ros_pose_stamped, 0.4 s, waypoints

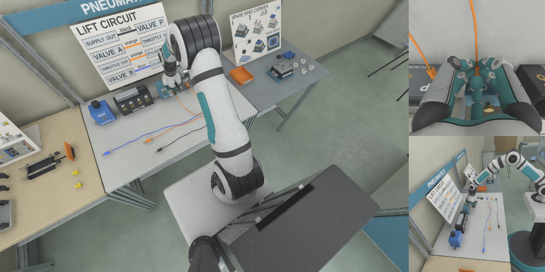R 686 -62 60, 13 0 -99, 80 58 11, 18, tips 0 -19 147, 18 -6 147, 9 7 145, 12 -17 93, -8 -6 145. Base. Camera -2 152 773, 41 -26 -87, -53 -85 0
pose: {position: {x: 0.6860, y: -0.0624, z: 0.0601}, orientation: {x: 0.455, y: 0.888, z: 0.031, w: 0.059}}
gripper: {position: 0.0177}
thumb: {thumb_x: 0.0000, thumb_y: -0.0187, thumb_z: 0.1472}
index: {index_x: 0.0178, index_y: -0.0063, index_z: 0.1472}
middle: {middle_x: 0.0087, middle_y: 0.0068, middle_z: 0.1453}
ring: {ring_x: 0.0122, ring_y: -0.0168, ring_z: 0.0934}
little: {little_x: -0.0082, little_y: -0.0056, little_z: 0.1448}
base: {forward: 0.0000, left: 0.0000, turn_left: 0.000}

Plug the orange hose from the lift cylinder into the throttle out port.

pose: {position: {x: 0.6946, y: -0.0623, z: 0.0620}, orientation: {x: 0.455, y: 0.888, z: 0.032, w: 0.060}}
gripper: {position: 0.0029}
thumb: {thumb_x: 0.0000, thumb_y: -0.0161, thumb_z: 0.1443}
index: {index_x: 0.0169, index_y: -0.0052, index_z: 0.1463}
middle: {middle_x: -0.0025, middle_y: -0.0019, middle_z: 0.1370}
ring: {ring_x: 0.0128, ring_y: -0.0172, ring_z: 0.0937}
little: {little_x: 0.0031, little_y: 0.0022, little_z: 0.1369}
base: {forward: 0.0003, left: 0.0000, turn_left: 0.000}
